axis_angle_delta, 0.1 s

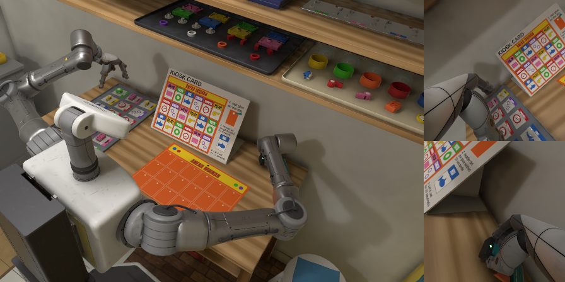R 773 -206 32, 0 0 -100, 75 66 1, 25, tips 15 30 134, 25 74 136, 6 67 135, -11 65 131. L 505 447 261, 0 0 -100, -100 0 0, 104, tips 9 10 133, 26 -112 135, 7 -113 135, -11 -43 71. Base. Camera -243 -565 1063, 62 40 -68, 61 -79 9

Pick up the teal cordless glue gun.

right position: -1.0 -0.5 0.0; rotation: 0.00 0.01 1.00 10.5; gripper: 1.0; thumb: 0.2 2.7 -0.9; index: -0.2 -1.9 -0.6; middle: 0.0 -0.6 -0.2; ring: 0.0 -0.2 -0.1
left position: 0.0 0.0 0.0; rotation: 0.79 -0.57 -0.23 0.1; thumb: 0.0 0.0 0.0; index: 0.0 0.0 0.0; ring: 0.0 0.0 0.0
base: 0.0 0.0 0.0
